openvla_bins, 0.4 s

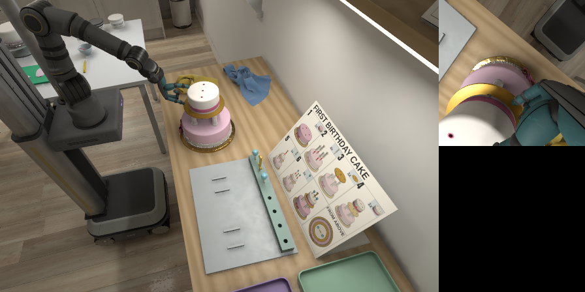R -136 -197 1027, 94 14 30, -32 63 71, 48, tips 13 -2 104, 13 81 106, 5 36 62. Base. Camera 882, -4 -63 -77

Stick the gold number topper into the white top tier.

114 119 114 128 128 128 151 128 128 128 128 125 128 128 128 128 128 128 128
